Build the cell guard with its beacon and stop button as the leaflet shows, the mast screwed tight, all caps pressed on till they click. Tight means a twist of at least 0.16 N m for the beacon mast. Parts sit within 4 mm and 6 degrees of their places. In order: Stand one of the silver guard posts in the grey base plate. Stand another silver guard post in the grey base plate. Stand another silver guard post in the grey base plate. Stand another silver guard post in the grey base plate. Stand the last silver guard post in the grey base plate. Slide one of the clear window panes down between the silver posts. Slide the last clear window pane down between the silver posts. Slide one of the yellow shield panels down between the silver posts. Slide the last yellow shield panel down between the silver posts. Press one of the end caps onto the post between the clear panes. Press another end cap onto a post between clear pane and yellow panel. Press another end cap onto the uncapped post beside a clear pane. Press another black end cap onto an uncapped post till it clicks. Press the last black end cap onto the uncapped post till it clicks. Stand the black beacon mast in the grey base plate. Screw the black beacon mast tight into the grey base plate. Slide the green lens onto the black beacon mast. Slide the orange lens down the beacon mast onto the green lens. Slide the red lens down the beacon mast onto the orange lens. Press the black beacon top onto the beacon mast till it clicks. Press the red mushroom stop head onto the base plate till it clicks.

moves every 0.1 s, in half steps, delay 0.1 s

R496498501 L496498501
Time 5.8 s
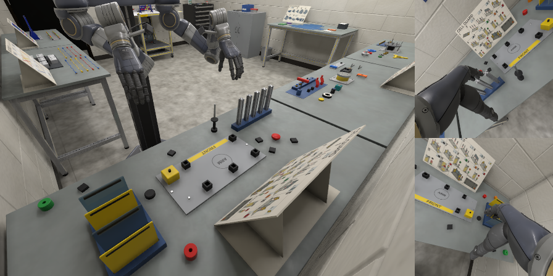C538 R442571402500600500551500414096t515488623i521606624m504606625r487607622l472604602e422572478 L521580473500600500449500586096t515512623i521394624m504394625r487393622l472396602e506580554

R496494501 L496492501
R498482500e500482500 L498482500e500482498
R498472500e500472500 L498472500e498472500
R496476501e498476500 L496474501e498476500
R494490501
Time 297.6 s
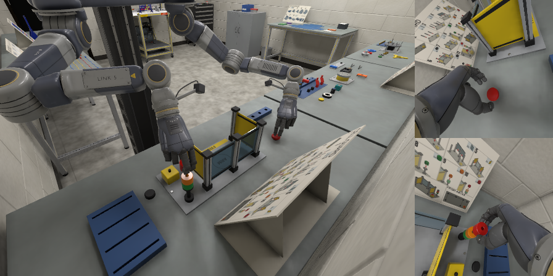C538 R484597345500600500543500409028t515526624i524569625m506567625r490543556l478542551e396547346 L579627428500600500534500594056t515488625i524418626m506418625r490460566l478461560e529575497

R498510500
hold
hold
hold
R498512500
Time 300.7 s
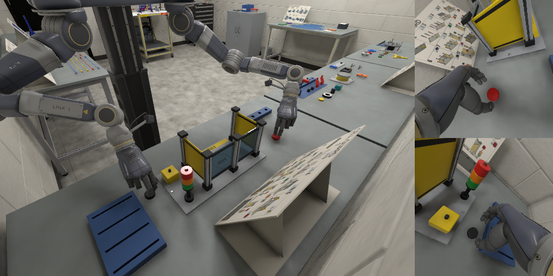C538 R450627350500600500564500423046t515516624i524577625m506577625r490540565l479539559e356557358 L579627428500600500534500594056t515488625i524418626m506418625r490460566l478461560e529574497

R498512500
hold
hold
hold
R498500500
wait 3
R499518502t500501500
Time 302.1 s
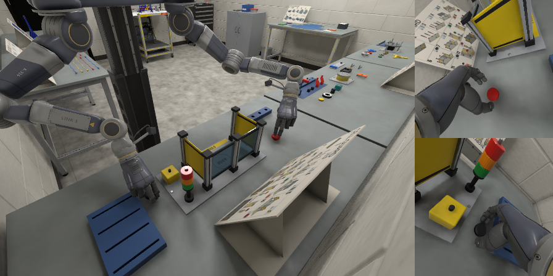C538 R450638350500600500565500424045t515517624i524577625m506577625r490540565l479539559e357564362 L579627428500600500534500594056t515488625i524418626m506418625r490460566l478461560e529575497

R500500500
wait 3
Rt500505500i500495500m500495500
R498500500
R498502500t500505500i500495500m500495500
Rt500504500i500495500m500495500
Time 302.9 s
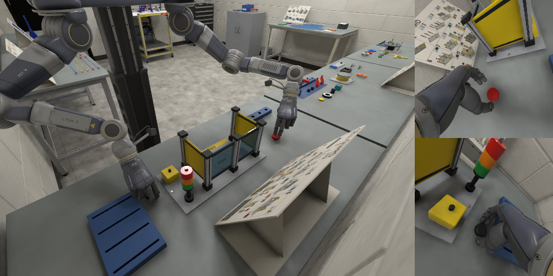C538 R450638350501600500565499424037t515521624i524573625m506573625r490540565l479539559e357565362 L579627428500600500534500594056t515488625i524418626m506418625r490460566l478461560e529575497

Rt500504500i500495500m500495500
Rt501505500i500495500m500495500
Rt501500500i500495500m500497500
R498498500t501508498i499497499m500497498
R498484500t502516496i499495498m500494497r500501498l500500498
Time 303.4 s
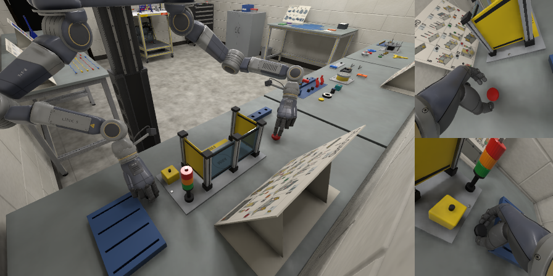C538 R450638350501600500565500424031t515521625i524567626m506568626r490540565l479539559e357565362 L579627428500600500534500594056t515488625i524418626m506418625r490460566l478461560e529575496

R498464500t502523494i498492498m499492497r500500497l501500497e501476485
R502444501i499491497r500500497
R509428502t501519495i499490497m500491497r500500497l501501497
R518410498i499489497m500490497r500500497
R530396495r500500497l500500498e530444462
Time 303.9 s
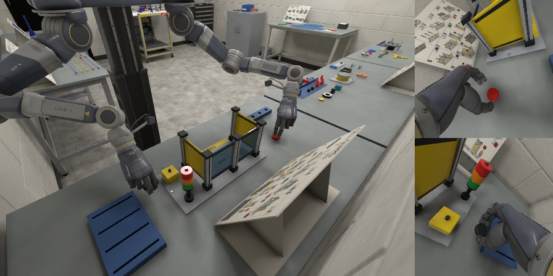C538 R452624349501600500564499424028t515525624i524568625m506568625r490540561l479540555e357559359 L579627428500600500534500594056t515488625i524418626m506418625r490460566l478461560e529575497

R544390496r500501497l500500498e549440457
R558392494500498502500e564444458
R570402493r500501498l500501498e573452462
R576416492e583458470
R578440492e583468478
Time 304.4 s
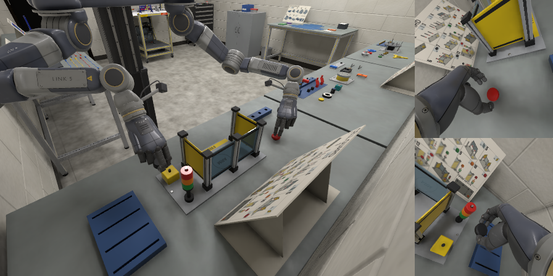C538 R467596347500600500565500424028t515525624i524568625m506567625r490541558l479541552e370544348 L579627428500600500534500594056t515488625i524418626m506418625r490460566l478461560e530575497

R574464491r500501499l500501499e581478487
R558496492
R540520495
R520528497r499501499
R504522499
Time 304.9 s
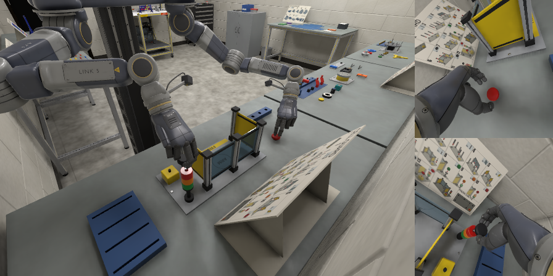C538 R484593345499600500565501424028t515525624i524568625m506567625r490542556l478542551e389540345 L579627428500600500534500594056t515488625i524418626m506418625r490460566l478461560e529575497

R498512500
R496506501
R498502500
R498502500
hold
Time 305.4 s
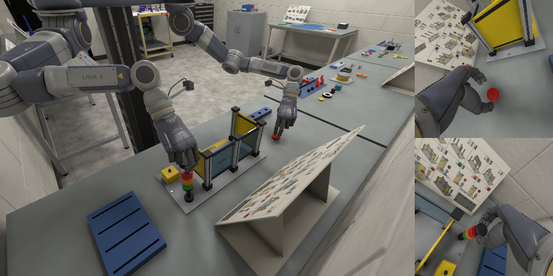C538 R484595345500600500565500424028t515525624i524568625m506567625r490542556l478542551e390542345 L579627428500600500534500594056t515488625i524418626m506418625r490460566l478461560e529575497

hold
hold
R499504502500500498500
R499508502499500496500
R497510503
R496510501
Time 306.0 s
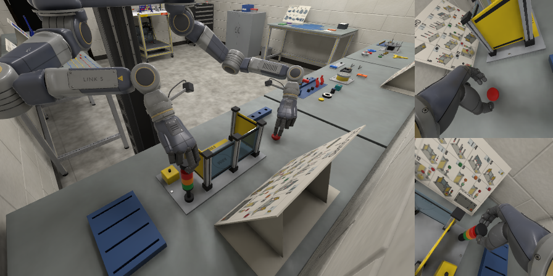C538 R484597345501600500565499424028t515525624i524568625m506567625r490542556l478542551e389543345 L579627428500600500534500594056t515488625i524418626m506418625r490460566l478461560e529575497

R498510500
R498510500
R498508500
R498508500498502499500
hold
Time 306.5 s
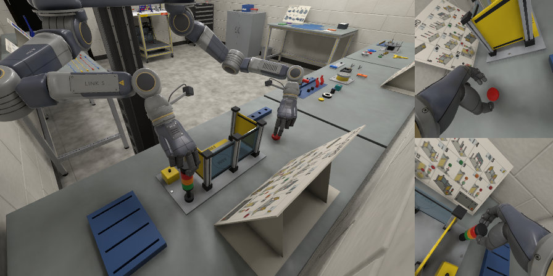C538 R484600345502600499565499424028t515525624i524568625m506567625r490542556l478542551e389545346 L579627428500600500534500594056t515488625i524418626m506418625r490460566l478461560e529575497

R497500503500500500500
hold
Rt500518495r500501500
R498500500 L498502500t500497500i500504500m500503500
R498504500 L496518501t500496500i500502500m500502500
R496510501e500500500 L496536501t500497500i500503500m500503500
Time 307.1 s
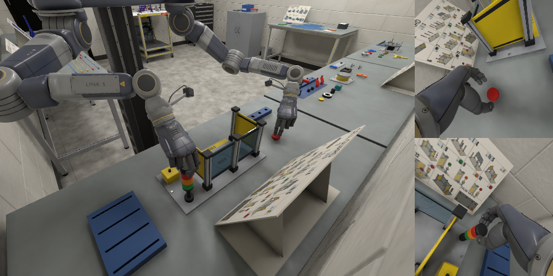C538 R484600345502600499565498424028t514525624i524568625m506567625r490543556l478542551e389546346 L579627428500600500534500594055t515488625i524419626m506419625r490460566l478461560e529575497

R496514501 L498540500t500495499i500503499m500503499
R496518501 L498534500t500500499i500501500m501500500
L498520500t500501500m501500500
R496514501
Rt503518496
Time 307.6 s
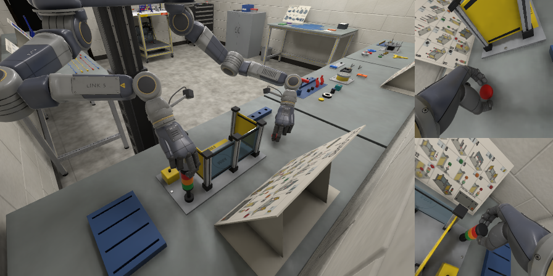C538 R484601345502600498565497424027t513525624i524567625m506567625r490543556l478542551e389546346 L578636428500600500534500594048t515484624i524421625m507421625r490460566l478461560e528576494

hold
hold
R496508501t502510498i499495499m500495499 L500500498t500495500i500505500m500505500
R496500501t500501500i500500501m500500501
Rt500499500i500502500m500501500 Lt500495500i500505500m500505500
R496498501t500498500i500502500m500503500 L498498500t500496500i500506500m500505500
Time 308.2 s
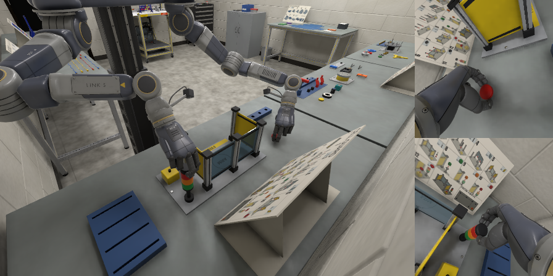C538 R484601345502600499565498424030t513523624i525568626m506568626r490543556l478542551e389546346 L579637428500600500534500594041t515481624i524426626m507426625r490460566l478461560e528577494

R497478503t500497499i500503499m500504499 Lt500496500i500506500m500505500
R494454501t500493500i500507500m500508500r500499502l500499501 Lt500496500i500506500m500505500
R481436496t501495500r500500504l500500503e484464494 Lt500499500i500502500m499500500
R464424488i499505500r500499504l500499504e466454494 L498496500t501491499i499504499m499503499r500500499l500499499
R439424478t502499500i499502500r500497504e440458500 L496482501t501483496i499507498m499506498r500500497l501500497
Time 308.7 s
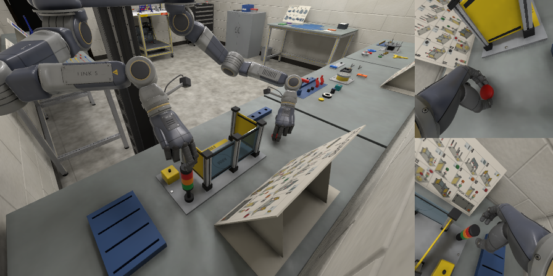C538 R482591344502600499565498424044t513517624i524576625m506576625r490543559l478541553e387541345 L579637428500600500534500594035t515480625i524430626m506430625r490460566l478461560e528577494

R417430471502498501500r500497504l501497504e416464508 L496462501t502479495i499510497m500509497l501499497
R404442468r500499505l501498503e408474518 L498442500498504500500i499511497r500500497
R404456468l501499503e408486526 L496426501498508500500t502480495i498513497m500511497r500500497l501500498
R412472470500500502500e419494530 L491408498500510500500m500510497r500500497l500500498
R424482473e431496531 L484394494500512500500r500500497l500500498
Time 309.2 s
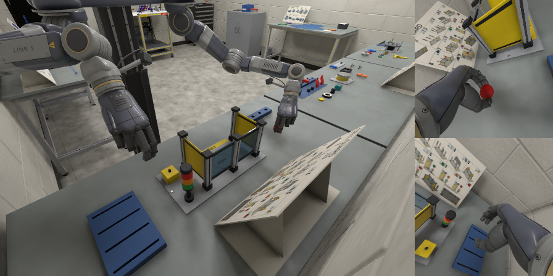C538 R459575336501600500565499424046t515517624i524577625m506577625r490540565l479539559e364533349 L578622428500600500537500593032t515477624i524431626m506431625r490460562l479460556e530574496

R435496477e443504528 L463396482500516500500r500500497l500500498
R448504482e455508525 L441402469500518500500e518484500
R464510488 L422414459500520502500r500499498l500499498e512482491
R480514494 L411424454500520500500e508484482
R491514498 L403440449500522500500e506494474
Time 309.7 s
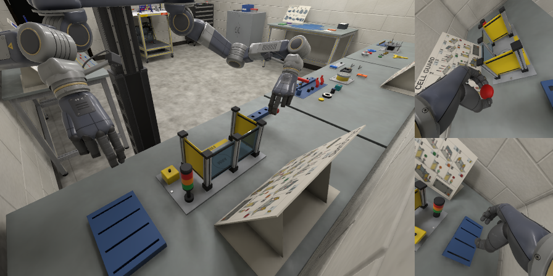C538 R445575331500600500565500424046t515516624i524577625m506577625r490540566l479539559e349534357 L564596420500600500552500585032t515478624i524431626m506431625r490460558l479460553e534567497

L401448446500522502500r500499499l500499499e509492467
L397456447500522502500e509492459
R499498502 L394460445500522500500e507492453
L394466443500524500500r499499499e505490445
L392472444499524502500e504490439
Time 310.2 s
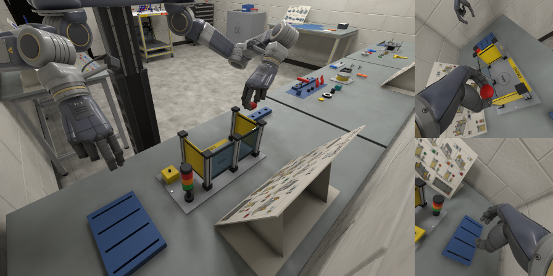C538 R444576331500600500565500424046t515516624i524577625m506577625r490540566l479539559e348535357 L536583404501600500569499572032t515478624i524431626m506431625r490459557l478459551e536566488

L392478444499524502500e501488436
L392482444500524500500
L392486444500524500500
L391492442498522500500
L391498442498522500500e479486421
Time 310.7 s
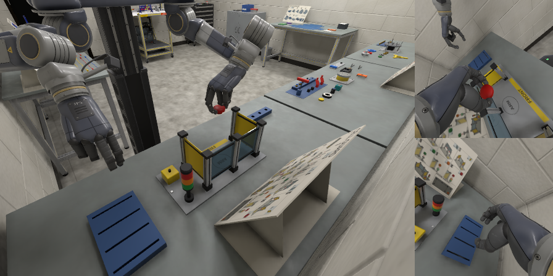C538 R444576331500600500565500424046t515516624i524577625m506577625r490540566l479539559e348535357 L506578388500600500584499555032t515478624i524431626m506431625r490458556l478458551e536562469

L390504444498522500500e473484420
L392512444498522500500e464488420
L394522445498522500500e457492422
L402542450500520502500e451502432
L416564456500518502500e448514447
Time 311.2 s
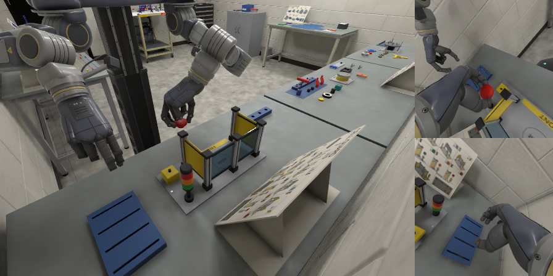C538 R444576331500600500565500424046t515516624i524577625m506577625r490540566l479539559e348535357 L476582372500600500594500535032t515478624i524431626m506431625r490458556l478458551e527559447

L446586472498516500500e459528473
L477600489498514500500e470538495
L496598501498512500500e479538507
L501588504498510500500e481532509
L501572504498508500500e485524506
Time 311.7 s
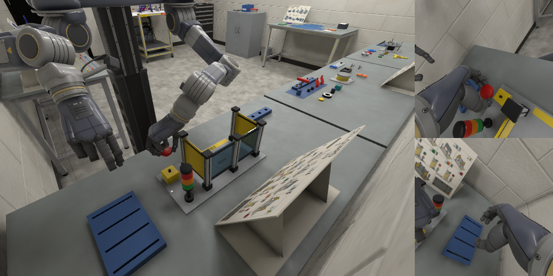C538 R444576331500600500565500424046t515516624i524577625m506577625r490540566l479539559e348535357 L466606366500600500598500522032t515478624i524431626m506431625r490458556l478458551e516566440

L501558504498506500500
L500540502
L500528502
L500514502
hold
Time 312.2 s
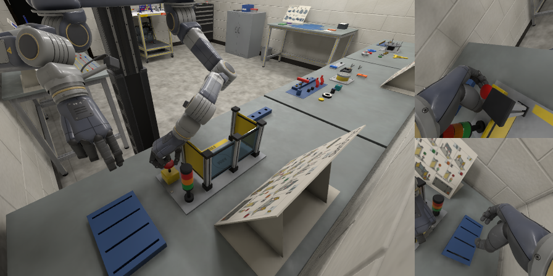C538 R444576330500600500565500424046t515516624i524577625m506577625r490540566l479539559e348535357 L466619366500600500598500519032t515478624i524431626m506431625r490458556l478458551e513571441

L501500504
hold
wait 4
R503498505 L501498506
hold
hold
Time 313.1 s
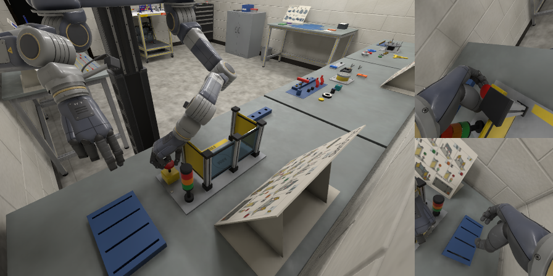C538 R444576331500600500565500424046t515516624i524577625m506577625r490540566l479539559e348535357 L466620366500600500598500519032t515478624i524431626m506431625r490458556l478458551e513571442

hold
L499504504
L497510505501502498500
L499512504
L500510502
L500510502
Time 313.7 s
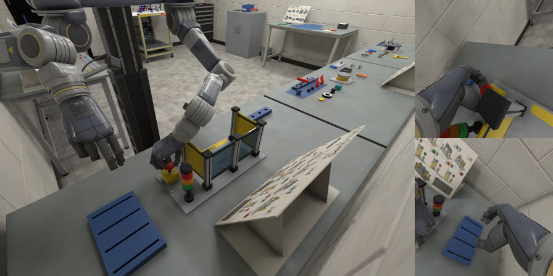C538 R444576331500600500565500424046t515516624i524577625m506577625r490540566l479539559e348535357 L466621367501600500598499518032t515478624i524431626m506431625r490458556l478458551e513572441

L499508502
L499508504
L501508504
hold
hold
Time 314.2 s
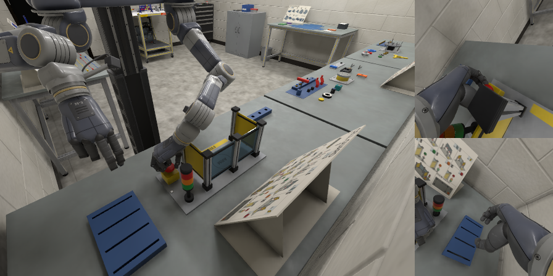C538 R444576331500600500565500424046t515516624i524577625m506577625r490540566l479539559e348535357 L466624367501600500598499518032t515478624i524431626m506431625r490458556l478458551e512573442

hold
L500506502
L500512502
L501512504
L501514504
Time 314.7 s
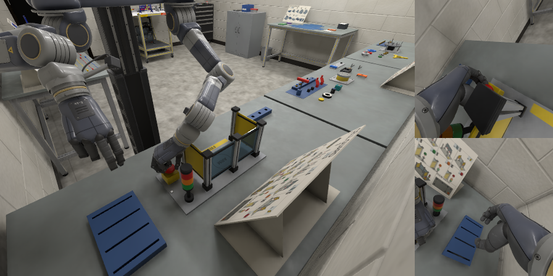C538 R444576331500600500565500424046t515516624i524577625m506577625r490540566l479539559e348535357 L466625367501600500598499518032t515478624i524431626m506431625r490458556l478458551e511573442

L501516504500500500500
hold
hold
L503506503t500489498i499506499m500504499
L503500503t500500501i500501500m500501500
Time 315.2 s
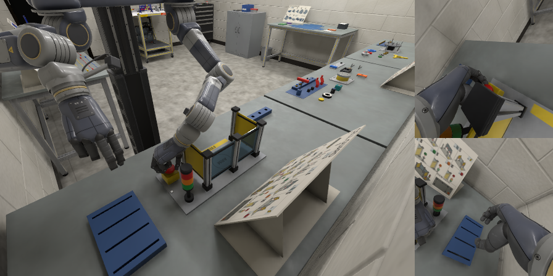C538 R444576331500600500565500424046t515516624i524577625m506577625r490540566l479539559e349535357 L465626367500600500598500518032t515478624i524431626m506432625r490458556l478458551e511573442

L501500504t500502500i500499500m500499500
L501496504t500503500i500497500m500498500
L503476503t500503500i500496500m500496500
L501450504t500507500i500491500m500491500r500501502l500501501e515480494
R499498504 L500424502t500505500m500492500r501503503l500501504e519470491
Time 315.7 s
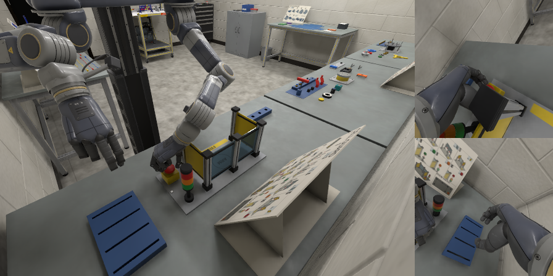C538 R444576331500600500565500424046t515516624i524577625m506577625r490540566l479539559e349535357 L466622367501600500598499518040t515482625i524426626m506428625r490458556l478458551e512573442

L496408507i500496499r500501506l500501503e518468490
L472412527r500500504l501501505e516478498
L449424555r500501503l501501504e515494511
L444442585r500500502l501501504e520510530
L454460608r500500502l500500502e523522546
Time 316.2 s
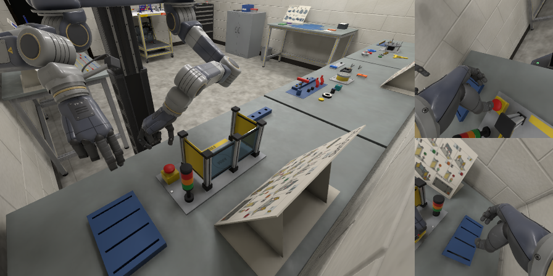C538 R444576331500600500565500424046t515516624i524577625m506577625r490540566l479539559e348535357 L458600375501600500598499518051t515486625i524421625m506421625r490461563l479461558e517567442

L476472623r500500502l500500501e526530564
L500478628r500500502e527532578
L526484625
L545490621
L560494613
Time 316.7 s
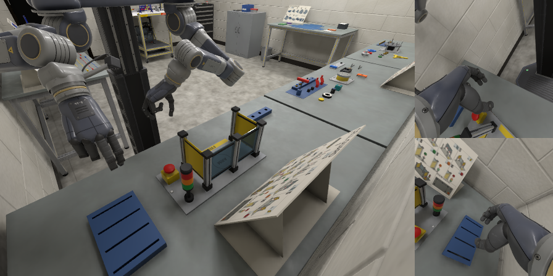C538 R444576331500600500565500424046t515516624i524577625m506577625r490540566l479539559e348535357 L458594408501600499598500518051t515486625i524421625m506421625r490460565l478461559e524575461

L571498608e505522624
L582502602e496514630
L587506596e504486637
L590510594e512454643
L596514590e505438643
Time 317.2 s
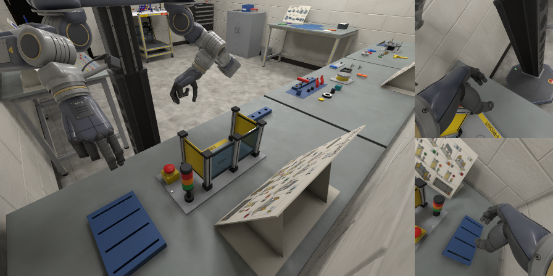C538 R444576331501600500565500424046t515516624i524577625m506577625r490540566l479539559e348535357 L479594435500600499598500518051t515486625i524421625m506421625r490460566l478461559e525579497

L595520586e488440628
L589524579e477444608
L578526570e477444586
L568530560502500500500e480450564
L552532547e481474542
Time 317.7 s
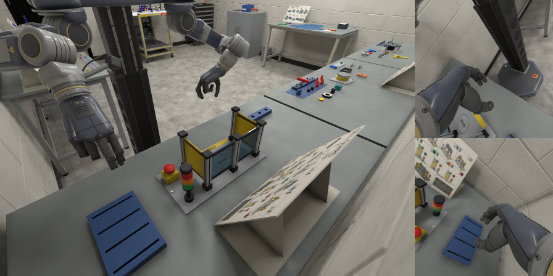C538 R444576331500600500565500424046t515516624i524577625m506577625r490540566l479539559e348535357 L502600457500600500598500518051t515486625i524421625m506421625r490460566l478461559e521564530

L539534534e483494523
L524530521
L509526512
L501514506
L500504502
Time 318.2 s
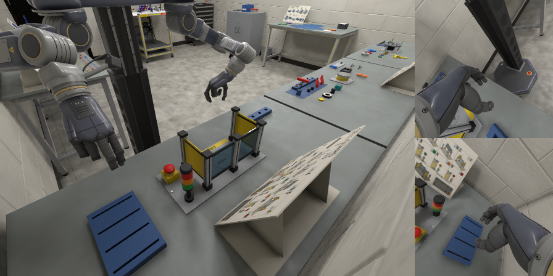C538 R445576331500600500565500424046t515516624i524577625m506577625r490540566l479539559e349535357 L510608463500600500598500518051t515486625i524421625m506421625r490460566l478461559e516562537

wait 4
L498498500
L498498499
hold
L498500500
hold
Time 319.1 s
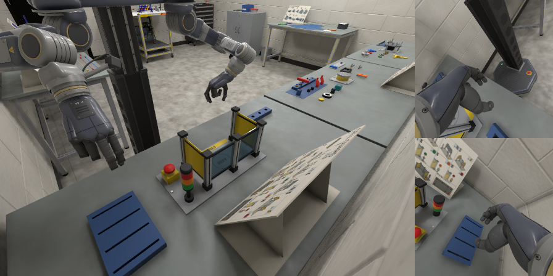C538 R445576331500600500565500424046t515517624i524577625m506577625r490540566l479539559e349535357 L510608463500600500598500518051t515486625i524421625m506421625r490460566l478461559e517562536

hold
hold
hold
hold
hold
